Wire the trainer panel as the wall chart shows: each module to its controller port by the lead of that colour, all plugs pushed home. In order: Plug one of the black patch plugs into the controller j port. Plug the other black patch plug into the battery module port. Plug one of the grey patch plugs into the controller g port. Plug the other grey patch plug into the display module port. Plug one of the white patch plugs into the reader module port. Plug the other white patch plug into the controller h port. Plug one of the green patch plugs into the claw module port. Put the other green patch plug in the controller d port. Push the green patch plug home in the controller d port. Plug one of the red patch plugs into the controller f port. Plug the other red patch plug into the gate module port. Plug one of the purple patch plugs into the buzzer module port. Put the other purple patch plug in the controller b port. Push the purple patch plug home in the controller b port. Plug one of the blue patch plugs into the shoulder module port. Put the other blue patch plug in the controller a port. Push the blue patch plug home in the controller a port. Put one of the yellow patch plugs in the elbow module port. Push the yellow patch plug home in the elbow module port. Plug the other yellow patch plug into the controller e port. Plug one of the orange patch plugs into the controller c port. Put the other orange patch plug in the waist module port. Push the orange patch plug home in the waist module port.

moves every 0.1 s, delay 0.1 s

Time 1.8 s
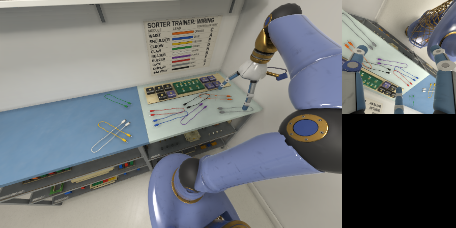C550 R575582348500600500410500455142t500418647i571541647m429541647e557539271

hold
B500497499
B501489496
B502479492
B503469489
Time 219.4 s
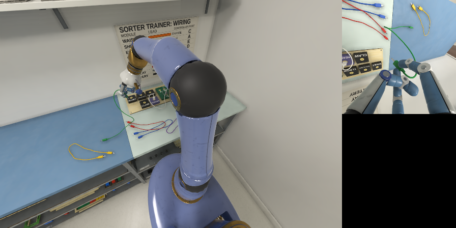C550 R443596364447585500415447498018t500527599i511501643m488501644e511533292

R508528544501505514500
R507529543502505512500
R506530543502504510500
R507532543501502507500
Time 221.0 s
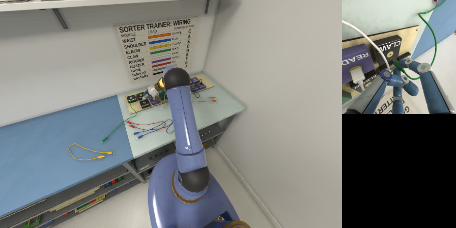C550 R450645410427568507432427503018t500527599i511501643m488501644e505560337

Ri487498495m512499496
Rt500500501i485497492m515497492
hold
Rt500501502
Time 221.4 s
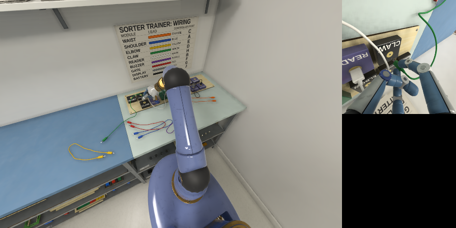C550 R450645410427568507432427503018t500528600i511500644m488501644e505560337

Rt500501502
Ri486499492
Rt500499498
hold
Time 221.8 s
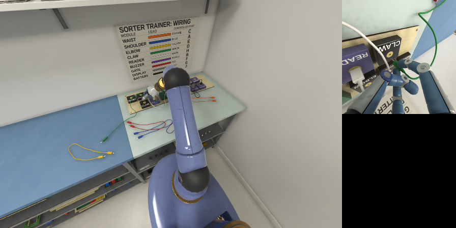C550 R450645410427568507432427503018t500528602i511499643m488500644e505560337

hold
hold
R499503499499500502500
R498506499498500503500
R498505500
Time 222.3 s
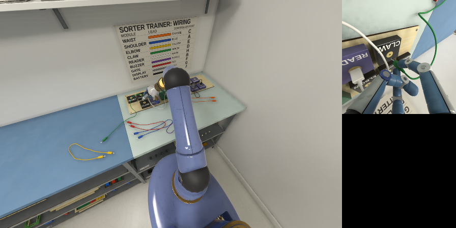C550 R450645410426567507433426504017t500527599i511499643m488500643e505560337

R499501500499500501500
hold
hold
hold
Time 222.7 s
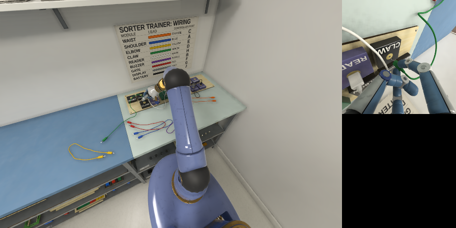C550 R449646409425566506434425505017t500527599i511499643m488500643e505561338

R500500499
R500501498500500499500
R500501499
R500502500
R501503500
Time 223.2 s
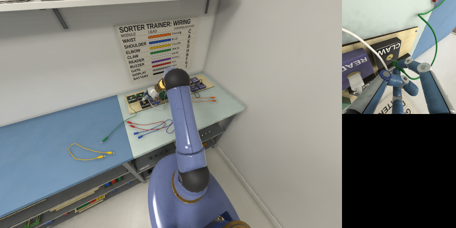C550 R449647409426566506434425505017t500527599i511499643m488500643e505561338

R501504500
R501504500
R500503501
hold
